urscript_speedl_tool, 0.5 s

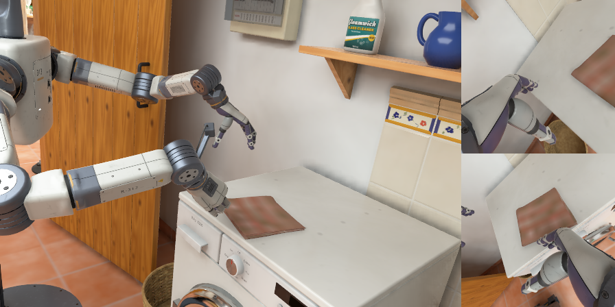R -20 424 909, -27 50 82, 89 46 1, 90, tips 15 -7 125, 21 96 127, 4 100 125, -12 101 122, -28 101 104. L 53 378 1162, 0 100 0, -97 0 -23, 96, tips 15 12 123, 21 -106 124, 4 -106 125, -13 -107 122, -28 -104 102. Base. Camera 1361, 4 33 94, 99 -11 0

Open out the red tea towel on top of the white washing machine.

speedl(in_tool([0.107, 0.048, 0.097, -0.03, -0.70, -0.50]), a=5) # right
rq_move(14) # right
set_thumb([0.000, 0.000, 0.000]) # right
set_index([0.000, 0.000, 0.000]) # right
set_middle([0.000, 0.000, 0.000]) # right
set_ring([0.000, 0.000, 0.000]) # right
set_little([0.000, 0.000, 0.000]) # right
speedl(in_tool([0.000, 0.000, 0.000, 0.00, 0.00, 0.00]), a=5) # left
rq_move(0) # left
set_thumb([0.000, 0.000, 0.000]) # left
set_index([0.000, 0.000, 0.000]) # left
set_middle([0.000, 0.000, 0.000]) # left
set_ring([0.000, 0.000, 0.000]) # left
set_little([0.000, 0.000, 0.000]) # left
set_base([0.000, 0.000, 0.000])
